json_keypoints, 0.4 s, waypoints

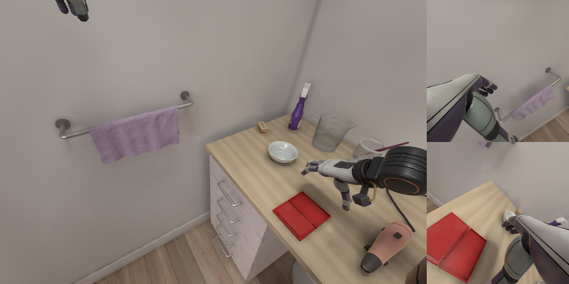R 242 -497 872, -1 -14 -99, 100 -4 0, 93, tips 14 -22 116, 21 116 111, 4 119 114, -12 118 111, -29 113 89. L 572 -40 1307, 0 0 -100, -100 0 0, 93, tips 15 10 122, 21 -103 119, 4 -105 123, -13 -106 119, -28 -102 98. Camera 120 -43 1327, 67 -39 -63, -50 -86 0
{"right": {"points": [242.3, -480.1, 990.4, 185.1, -494.1, 871.6, 298.1, -499.0, 871.5], "thumb": [14.3, -22.2, 116.0], "index": [21.0, 116.3, 110.9], "middle": [3.9, 119.0, 114.0], "ring": [-12.3, 118.4, 111.1], "little": [-28.9, 113.3, 89.4]}, "left": {"points": [572.2, -40.4, 1427.0, 515.5, -40.4, 1307.0, 628.6, -40.5, 1307.0], "thumb": [15.0, 9.7, 122.0], "index": [21.2, -103.4, 119.0], "middle": [4.0, -104.9, 122.9], "ring": [-12.5, -105.6, 119.4], "little": [-28.4, -101.5, 98.4]}}

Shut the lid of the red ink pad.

{"right": {"points": [240.6, -480.1, 931.8, 183.2, -494.4, 813.0, 296.2, -499.4, 812.9], "thumb": [15.3, -17.6, 118.1], "index": [21.5, 113.7, 112.1], "middle": [4.0, 116.9, 115.1], "ring": [-12.4, 118.1, 111.5], "little": [-28.8, 113.0, 89.7]}, "left": {"points": [572.2, -40.5, 1427.1, 515.6, -40.4, 1307.1, 628.7, -40.5, 1307.1]}}
